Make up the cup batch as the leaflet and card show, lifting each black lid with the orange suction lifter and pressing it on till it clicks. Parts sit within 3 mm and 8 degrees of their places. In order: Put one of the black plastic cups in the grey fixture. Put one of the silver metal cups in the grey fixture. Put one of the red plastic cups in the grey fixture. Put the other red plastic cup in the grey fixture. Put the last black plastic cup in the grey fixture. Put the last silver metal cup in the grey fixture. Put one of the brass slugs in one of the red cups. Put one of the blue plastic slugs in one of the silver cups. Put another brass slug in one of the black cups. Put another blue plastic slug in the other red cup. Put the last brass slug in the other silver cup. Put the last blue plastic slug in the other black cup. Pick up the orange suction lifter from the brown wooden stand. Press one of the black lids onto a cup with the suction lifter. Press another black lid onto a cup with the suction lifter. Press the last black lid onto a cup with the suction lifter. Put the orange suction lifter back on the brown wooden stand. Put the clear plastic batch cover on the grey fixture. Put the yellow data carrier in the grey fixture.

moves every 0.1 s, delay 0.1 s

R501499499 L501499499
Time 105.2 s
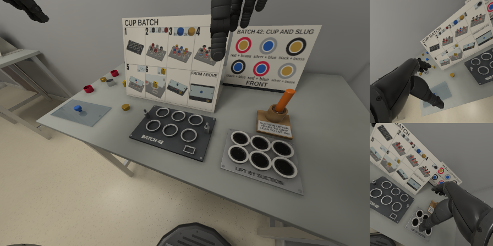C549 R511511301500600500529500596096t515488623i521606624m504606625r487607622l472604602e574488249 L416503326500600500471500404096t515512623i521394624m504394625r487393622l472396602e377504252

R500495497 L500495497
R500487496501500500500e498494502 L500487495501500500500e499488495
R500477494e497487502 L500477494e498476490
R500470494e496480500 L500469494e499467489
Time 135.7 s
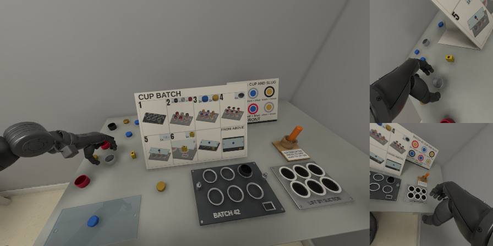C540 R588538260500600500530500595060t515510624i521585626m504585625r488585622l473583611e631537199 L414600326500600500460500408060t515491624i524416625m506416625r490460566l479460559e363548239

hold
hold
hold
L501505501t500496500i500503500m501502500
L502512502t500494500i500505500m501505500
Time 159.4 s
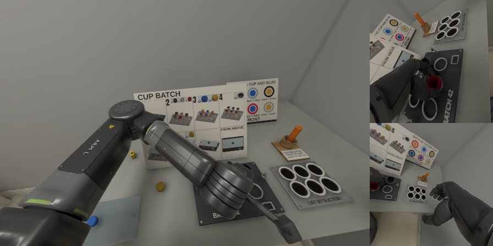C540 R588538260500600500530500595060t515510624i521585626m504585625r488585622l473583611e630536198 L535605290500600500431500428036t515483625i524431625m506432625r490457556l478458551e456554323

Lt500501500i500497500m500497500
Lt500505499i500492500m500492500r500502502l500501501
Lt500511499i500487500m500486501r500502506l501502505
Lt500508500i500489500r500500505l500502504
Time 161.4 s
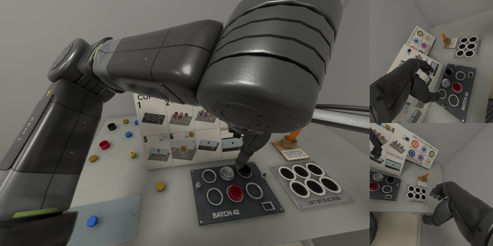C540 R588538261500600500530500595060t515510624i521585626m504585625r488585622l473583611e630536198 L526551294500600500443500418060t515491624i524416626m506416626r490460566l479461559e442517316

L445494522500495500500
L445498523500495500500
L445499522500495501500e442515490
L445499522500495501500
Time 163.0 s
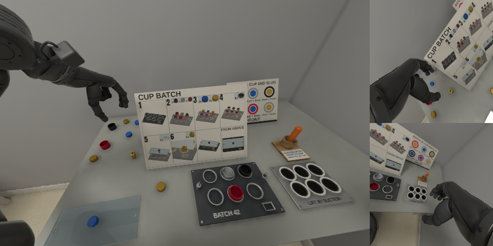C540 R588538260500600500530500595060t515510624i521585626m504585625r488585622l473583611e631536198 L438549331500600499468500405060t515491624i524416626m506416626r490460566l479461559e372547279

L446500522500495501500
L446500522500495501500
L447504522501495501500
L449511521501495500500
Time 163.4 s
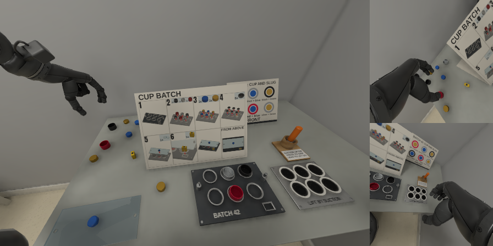C540 R588538260500600500530500595060t515510624i521585626m504585625r488585622l473583611e631536198 L416549340500600500474500403060t515491624i524416626m506416626r490460566l479461559e368549272

L455523519500494500500
L465536515500494501500
L477548510500495501500
L489554505501495501500
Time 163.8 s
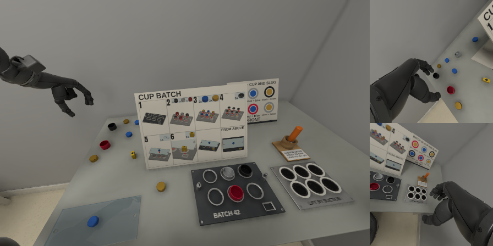C540 R588538260500600500530500595060t515510624i521585626m504585625r488585622l473583611e631536198 L400560348500600499482499402060t515491624i524416626m506416626r490460566l479461559e365551262

L497557501501495500500e494505474
L500557500501495500500e496504479
L501553500500495500500e497502484
L501546500500496500500e498500489
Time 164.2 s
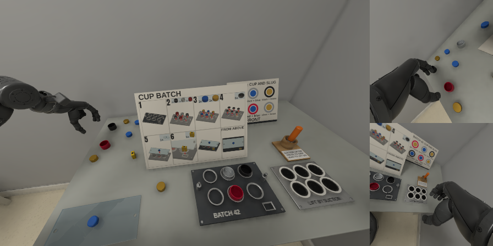C540 R588538260500600500530500595060t515510624i521585626m504585625r488585622l473583611e631536198 L398583348500600500489500401060t515491624i524416626m506416626r490460566l479461559e364553254

L501537500500497500500
L501527500
L501517500500499500500
L501508500
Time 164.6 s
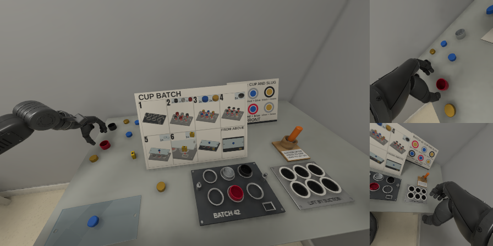C540 R588538260500600500530500595060t515510624i521585626m504585625r488585622l473583611e631536198 L398598348500600500492500400060t515491624i524416626m506416626r490460566l479461559e363552253

L501502500
hold
hold
hold
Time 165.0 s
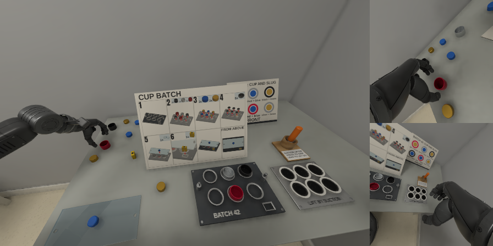C540 R588538260500600500530500595060t515510624i521585626m504585625r488585622l473583611e631536198 L398599348500600500493500400060t515491624i524416626m506416626r490460566l479461559e363552253

hold
hold
L502499501
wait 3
L502506500t500497500i500503500m500503500
L503513500t500495500i500505500m500505500
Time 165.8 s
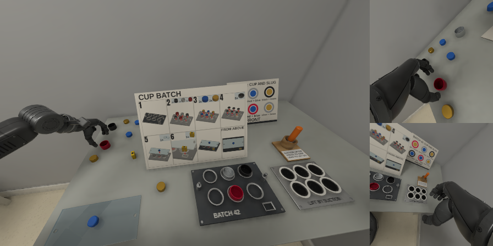C540 R588538260500600500530500595060t515510624i521585626m504585625r488585622l473583611e631536198 L398599349500600500493500400060t515491624i524416626m506416626r490460566l479461559e363552253

L503518500t500495500m500505500
L501517500t500495500i500505500m500505500
L501512500t500496500i500505500m500505500
L500508500t500496500i500505500m500505500
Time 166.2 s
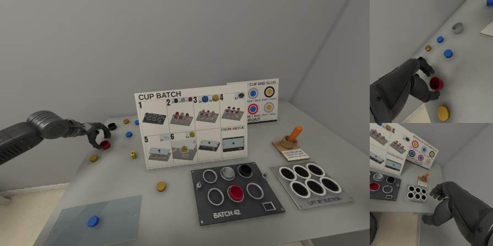C540 R588538260500600500530500595060t515510624i521585626m504585625r488585622l473583611e631536198 L399606348500600500493500400047t515485624i524422626m506422626r490460566l479461559e364552253

L501503500501500500500t500496500i500506500m500505500
Lt500496500i500506500m500505500
Lt500496500i500506500m500505500
Lt500496500i500506500m500506500
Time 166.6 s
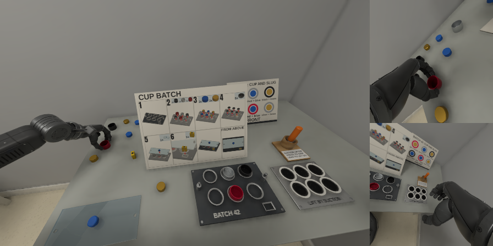C540 R588538260500600500530500595060t515510624i521585626m504585625r488585622l473583611e631536198 L399607348500600501493501400037t515481624i524429626m506429626r490460566l479461559e364552253

Lt500499500i500501500m500501500
Lt501494499i499502499m500502499r500500499
L500500500t501489498i499504499m500503498r500500497l500499498
Lt501487498i499506499m500505498l501500497
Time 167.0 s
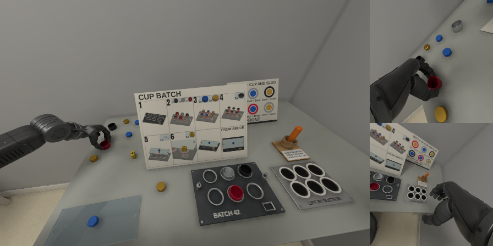C540 R588538260500600500530500595060t515510624i521585626m504585625r488585622l473583611e631536198 L399607348500600501493501400034t515480624i524431626m506430625r490460565l479461558e364552253

Lr500500497l501499497
Lt501488498i499507498m500507498r500500497l501499498
Lr500500497l500500498
Lr500500497l500500498
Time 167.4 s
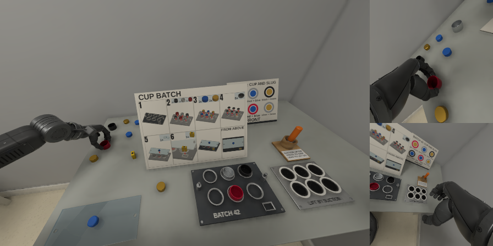C540 R588538260500600500530500595060t515510624i521585626m504585625r488585622l473583611e631536198 L399607348500600501493501400033t515479624i524431625m506431625r491460560l479461555e363552253

hold
L501495501t500488498r500499497l500499498
L501488501
L501478500
L501467500500501500500r499499499l500499499
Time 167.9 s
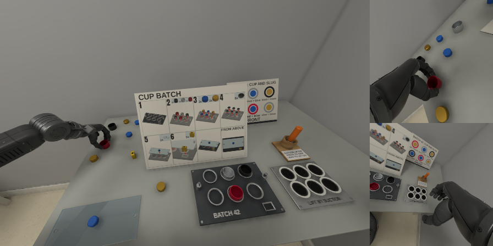C540 R588538260500600500530500595060t515510624i521585626m504585625r488585622l473583611e631536198 L399605349500600501493501400033t515480625i524432625m506431625r491459557l479460552e364552253

L500456500500502500500
L500448500500503500500
L501443500499503500500r500499499l500499499e501505511
L501443500499503500500
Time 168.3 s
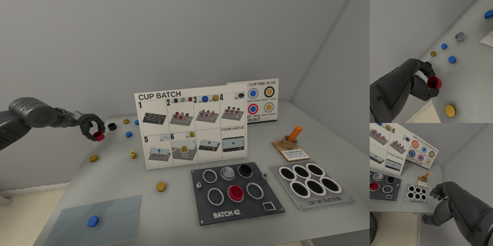C540 R588538260500600500530500595060t515510624i521585626m504585625r488585622l473583611e631536198 L399587348500600501490501401033t515480625i524432625m506431625r490458557l478459552e364552255

L502442500
L504443499500502500500
L512445496500503500500
L523450492500503500500
